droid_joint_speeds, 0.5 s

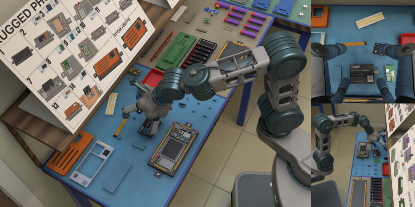R joints 42 -58 3 109 25 42 154, 619 -107 78, 45 -20 -87, -85 -39 -35, 99, tips 0 -59 157, 59 0 158, 0 59 158, -59 0 158. Torso joints 428. Base. Camera 434 551 1061, 12 -58 -81, -99 -10 -8

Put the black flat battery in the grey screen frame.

[0.00, 0.01, 0.03, 0.01, -0.02, -0.04, 0.01, 0.38, 0.000, 0.000, 0.000, 0.000, 0.000, 0.000, 0.000, 0.000, 0.000, 0.000, 0.000, 0.000, 0.000, 0.000, 0.000, 0.000]
